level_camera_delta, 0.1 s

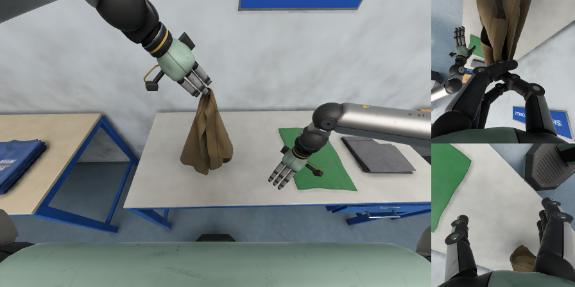R 302 572 290, 0 100 1, -71 1 -70, 126, tips 0 -75 145, 23 74 147, 0 74 147, -23 74 147. L -36 233 384, 51 82 26, -45 0 89, 0, tips 0 3 140, 23 14 139, 0 -10 150, -23 14 139. Base. Head 0 52. Camera 1578, 0 79 61, 100 0 0

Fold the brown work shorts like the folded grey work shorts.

R498498500503500502500t500504500i500496500m500496500r500496500 L500499503499496499501t500485491i500500500m500526487r500500500 B500500500 E500500
